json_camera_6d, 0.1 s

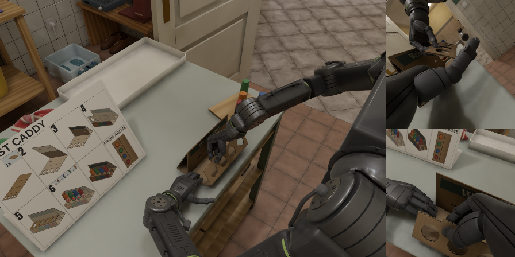R 70 102 963, -8 95 29, -77 -24 59, 0, tips 15 36 102, 18 44 105, 4 44 103, -10 40 101, -23 44 91. L -2 207 980, 21 35 91, -47 86 -22, 33, tips 93 -46 46, 17 -90 104, 3 -93 106, -11 -94 101, -28 -77 91. Base. Camera 838, 1 -69 -72
{"right": {"position": [0.070, 0.102, 0.963], "rotation": [-0.638, 0.179, -0.749, -0.766, -0.243, 0.594], "gripper": 0.000, "thumb": [0.015, 0.036, 0.102], "index": [0.018, 0.044, 0.105], "middle": [0.004, 0.044, 0.103], "ring": [-0.010, 0.040, 0.101], "little": [-0.023, 0.044, 0.091]}, "left": {"position": [-0.002, 0.207, 0.980], "rotation": [0.857, 0.379, -0.349, -0.468, 0.855, -0.222], "gripper": 0.033, "thumb": [0.093, -0.046, 0.046], "index": [0.017, -0.090, 0.104], "middle": [0.003, -0.093, 0.106], "ring": [-0.011, -0.094, 0.101], "little": [-0.028, -0.077, 0.091]}, "base": [0.000, 0.000, 0.000]}

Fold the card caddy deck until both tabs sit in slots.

{"right": {"position": [0.066, 0.103, 0.967], "rotation": [-0.637, 0.180, -0.750, -0.767, -0.245, 0.593], "gripper": 0.000, "thumb": [0.016, 0.058, 0.090], "index": [0.016, 0.026, 0.094], "middle": [0.004, 0.041, 0.101], "ring": [-0.009, 0.040, 0.101], "little": [-0.023, 0.044, 0.091]}, "left": {"position": [-0.003, 0.210, 0.984], "rotation": [0.857, 0.377, -0.352, -0.472, 0.849, -0.238], "gripper": 0.030, "thumb": [0.093, -0.046, 0.046], "index": [0.017, -0.093, 0.103], "middle": [0.001, -0.086, 0.106], "ring": [-0.010, -0.094, 0.101], "little": [-0.028, -0.078, 0.091]}, "base": [0.000, 0.000, 0.000]}
